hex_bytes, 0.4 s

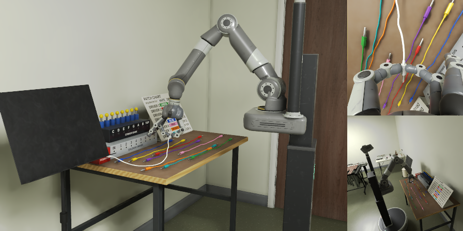R -16 442 2061, -12 99 2, -97 -12 22, 5, tips 0 -19 157, 30 104 172, 0 10 161, -30 104 173. Base. Camera 545, 0 16 99, 100 -1 0

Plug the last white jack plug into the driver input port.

BF7AB56126C88D337BFFF8008008008007DA818800800800800800800800800800
